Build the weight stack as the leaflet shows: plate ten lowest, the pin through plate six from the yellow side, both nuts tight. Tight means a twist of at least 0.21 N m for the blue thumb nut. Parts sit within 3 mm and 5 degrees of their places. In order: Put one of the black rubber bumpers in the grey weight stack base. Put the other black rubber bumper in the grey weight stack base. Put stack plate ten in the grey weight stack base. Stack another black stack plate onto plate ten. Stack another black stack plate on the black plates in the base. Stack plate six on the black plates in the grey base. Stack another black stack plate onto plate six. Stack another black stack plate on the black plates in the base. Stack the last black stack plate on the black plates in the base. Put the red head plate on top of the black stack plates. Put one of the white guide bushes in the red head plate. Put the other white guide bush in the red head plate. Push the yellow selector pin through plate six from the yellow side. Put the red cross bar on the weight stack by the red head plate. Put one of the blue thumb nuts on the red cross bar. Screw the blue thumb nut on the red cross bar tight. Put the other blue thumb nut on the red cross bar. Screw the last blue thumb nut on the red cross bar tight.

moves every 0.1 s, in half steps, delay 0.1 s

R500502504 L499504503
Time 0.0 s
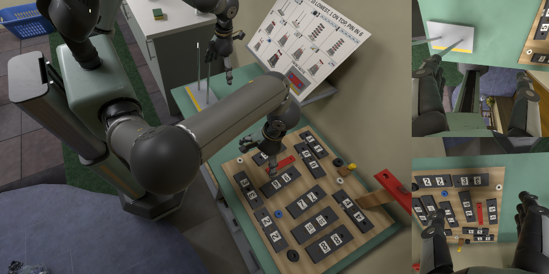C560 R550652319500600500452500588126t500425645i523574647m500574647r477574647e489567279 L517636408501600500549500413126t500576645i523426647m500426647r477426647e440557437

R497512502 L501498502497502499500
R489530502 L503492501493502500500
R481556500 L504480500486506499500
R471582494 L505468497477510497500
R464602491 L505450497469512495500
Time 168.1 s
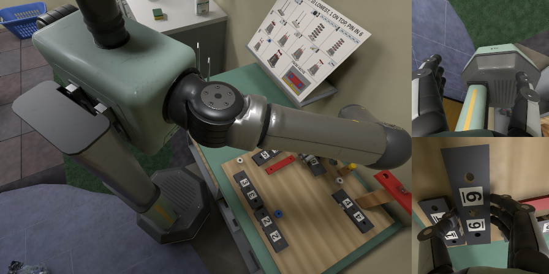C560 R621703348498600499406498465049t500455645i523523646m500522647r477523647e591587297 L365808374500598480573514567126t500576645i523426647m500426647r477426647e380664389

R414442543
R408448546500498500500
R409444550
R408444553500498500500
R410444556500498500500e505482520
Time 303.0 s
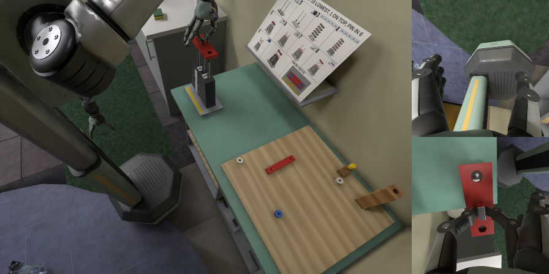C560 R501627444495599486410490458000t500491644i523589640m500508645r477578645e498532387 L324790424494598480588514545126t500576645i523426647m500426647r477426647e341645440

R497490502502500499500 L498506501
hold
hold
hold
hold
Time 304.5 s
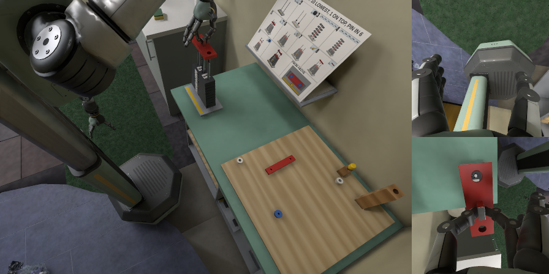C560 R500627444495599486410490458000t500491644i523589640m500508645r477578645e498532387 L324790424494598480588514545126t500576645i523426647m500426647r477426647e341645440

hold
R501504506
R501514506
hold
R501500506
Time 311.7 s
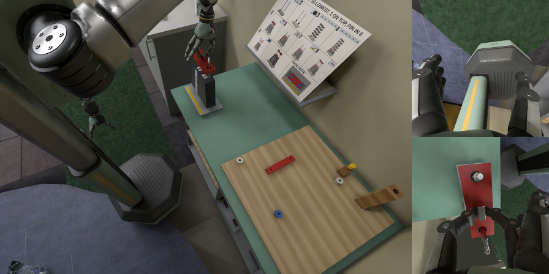C560 R501647444494598482410487459000t500491643i523589640m500508645r477578645e498545393 L324790424494598480588514545126t500576645i523426647m500426647r477426647e341645440

R500512504498500501500
R501522506496500500500
hold
R503522505
hold
hold
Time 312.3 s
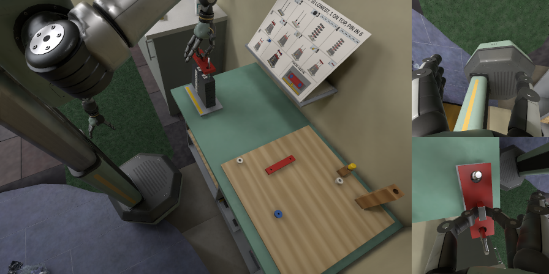C560 R500647444494598481410487459000t500492643i523589640m500509645r477578645e497546394 L324790424495598481588514545126t500576645i523426647m500426647r477426647e341645439

R507518503498500501500
R507514503498502504500
hold
hold
R502514503
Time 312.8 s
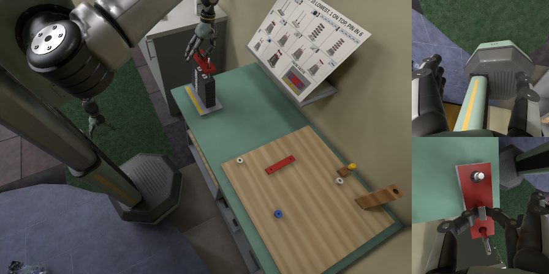C560 R501647444492598481410485460000t500492643i523589640m500509645r477578645e497547394 L324790424494598480588514545126t500576645i523426647m500426647r477426647e341645440

hold
hold
hold
R500512504497498499500
hold
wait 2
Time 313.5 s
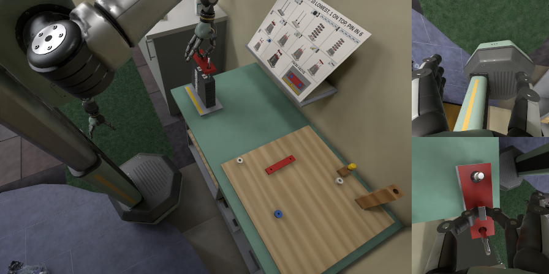C560 R501647444493598481410486459000t500492643i523589640m500509645r477578645e497547394 L324790424495598480588514545126t500576645i523426647m500426647r477426647e341645440

R502510503497502502500
hold
R501510506497500502500
hold
hold
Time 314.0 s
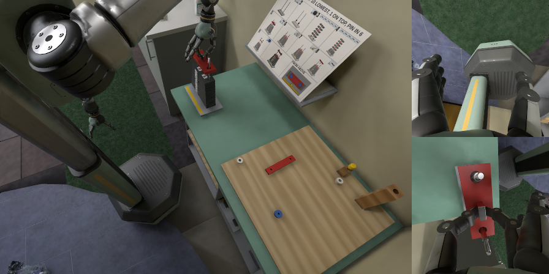C560 R501647444492598480410484460000t500492643i523589640m500509645r477578645e496547395 L324789424494598480588514545126t500576645i523426647m500426647r477426647e341645440

hold
R502508503
R502506503497500502500
hold
hold
hold
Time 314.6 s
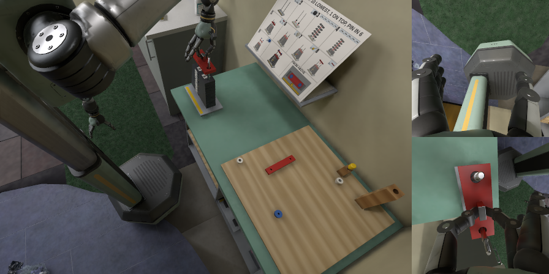C560 R501647444492597479410484460000t500492643i523589640m500509645r477578645e496547395 L324789424494598480588514545126t500576645i523426647m500426647r477426647e341645440

R500504504497500502500
hold
hold
hold
R503516505497500502500
R503526505495500503500
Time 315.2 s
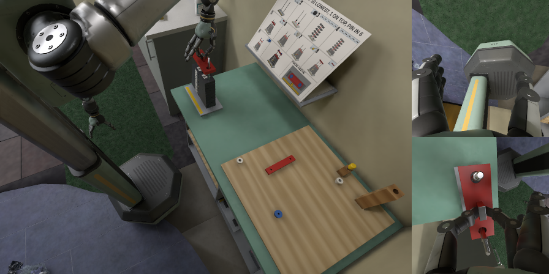C560 R501647444492597478410483460000t500492643i523589640m500509645r477578645e495548396 L324789424494598480588514545126t500576645i523426647m500426647r477426647e341645440

hold
R503526505
hold
hold
R506522506497500502500
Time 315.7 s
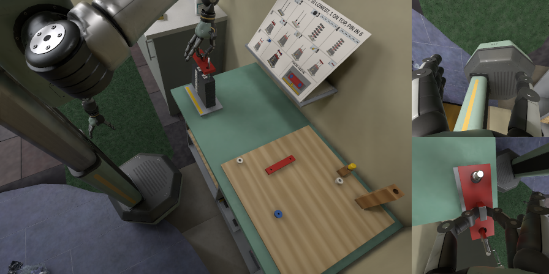C560 R501647444491597477410482460000t500493642i523589640m500510645r477578645e494549397 L324790424495598481588514545126t500576645i523426647m500426647r477426647e341645440

R508518505496500505500
hold
hold
R502518503
hold
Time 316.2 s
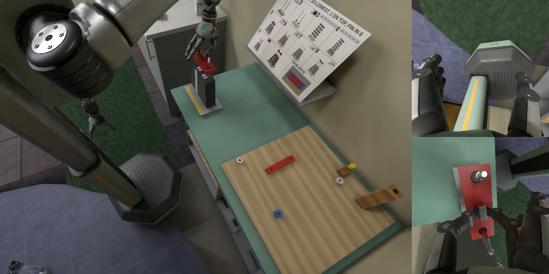C560 R501647444489597476410480460000t500493642i523589640m500510645r477578645e493549398 L324790424495598480588514545126t500576645i523426647m500426647r477426647e341645440

hold
hold
R500516504496498500500
hold
hold
hold
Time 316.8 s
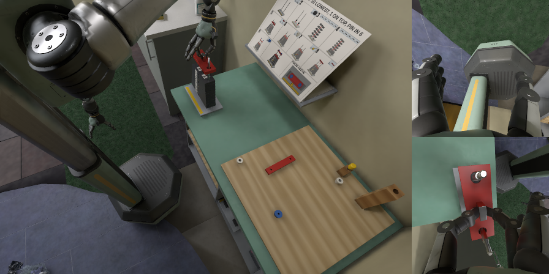C560 R501647444490596475411480460000t500493642i523589640m500510645r477578645e492549398 L324790424495598480588514545126t500576645i523426647m500426647r477426647e341645440

hold
hold
R502514503497500502500
hold
hold
R501514506497500502500
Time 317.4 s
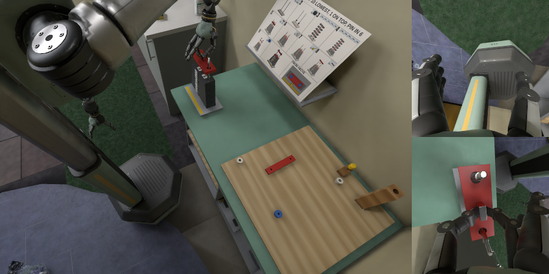C560 R501647444489596475411480460000t500493642i523589640m500510645r477578645e492549398 L324790424495598480588514545126t500576645i523426647m500426647r477426647e341645440

R501512506495500503500
hold
hold
hold
hold
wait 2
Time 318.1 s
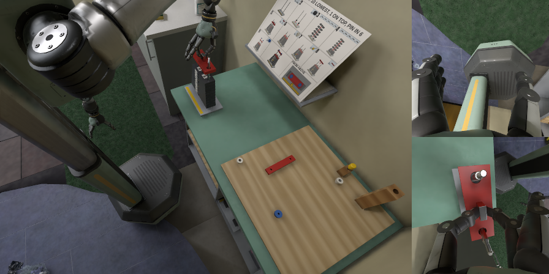C560 R501647444489596474411479460000t500493642i523589640m500510645r477578645e491550399 L324789424495598480588514545126t500576645i523426647m500426647r477426647e341645440

R503522505497500502500
R503532505
R502532503
hold
R505532504
hold
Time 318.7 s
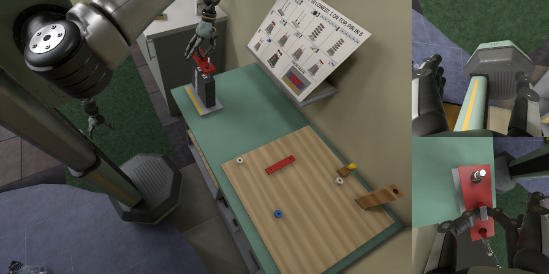C560 R501647444489596474411479460000t500494642i523589640m500510645r477578645e490551400 L324790424495598481588514545126t500576645i523426647m500426647r477426647e341645440

hold
R504528502495500503500
R505524501
R507524503
hold
